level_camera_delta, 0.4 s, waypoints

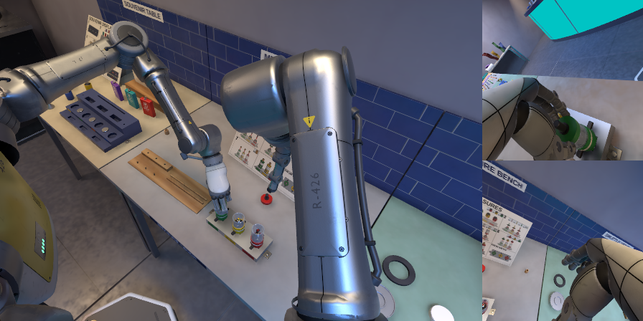R 108 392 354, 0 100 0, 87 0 50, 104, tips 9 -10 133, 25 112 135, 7 113 135, -11 113 131. L -66 788 564, 13 99 3, -25 0 97, 36, tips 14 -24 134, 26 -76 135, 6 -76 135, -11 -47 60. Base. Camera 892, 0 72 70, 100 -1 0

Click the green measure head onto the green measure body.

R500500499500500500500t500500500 L502502500496500514486t500468489i498516496m500515495r500500500 B500500500
